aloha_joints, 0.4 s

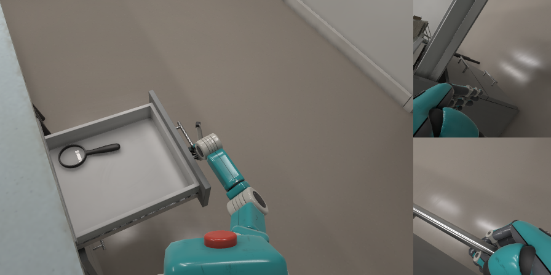R joints 15 49 38 71 34 -70 119, 323 -532 16, 78 -8 -62, -55 -56 -62, 0, tips 10 33 78, 14 32 81, 3 29 80, -8 29 81, -17 29 72. L joints 23 14 -53 129 4 -83 12, 272 -40 -11, 0 0 -100, -70 72 0, 63, tips 10 8 81, 14 -69 82, 3 -70 83, -8 -70 80, -19 -69 68. Torso joints 11. Camera 160 76 906, 11 -60 -79, -95 -29 8
[0.397, 0.251, -0.925, 2.257, 0.075, -1.442, 0.217, 1.00, 0.010, 0.008, 0.081, 0.014, -0.069, 0.082, 0.003, -0.070, 0.083, -0.008, -0.070, 0.080, -0.019, -0.069, 0.068, 0.259, 0.855, 0.659, 1.232, 0.586, -1.217, 2.082, 0.00, 0.010, 0.033, 0.078, 0.014, 0.032, 0.081, 0.003, 0.029, 0.080, -0.008, 0.029, 0.081, -0.017, 0.029, 0.072, 0.011]

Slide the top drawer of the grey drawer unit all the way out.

[0.397, 0.252, -0.924, 2.256, 0.076, -1.441, 0.217, 1.00, 0.010, 0.008, 0.081, 0.014, -0.069, 0.082, 0.003, -0.070, 0.083, -0.008, -0.070, 0.080, -0.019, -0.069, 0.068, 0.217, 0.933, 0.766, 1.013, 0.671, -1.125, 1.879, 0.00, 0.017, 0.059, 0.056, 0.013, 0.015, 0.069, 0.004, 0.022, 0.075, -0.008, 0.029, 0.081, -0.017, 0.029, 0.071, 0.011]
